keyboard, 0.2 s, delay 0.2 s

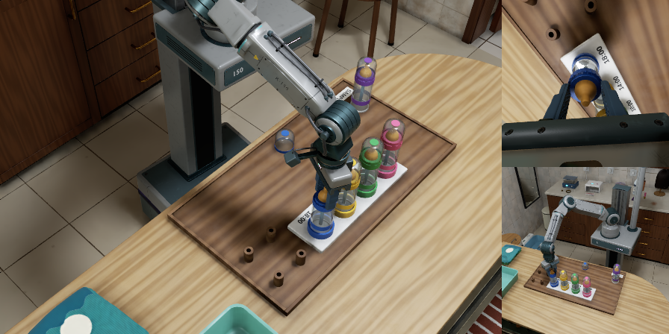R 176 1108 880, 0 100 0, -34 0 94, 44. Base. Camera 1260, 1 76 65, 100 -1 0

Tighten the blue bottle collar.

> x11
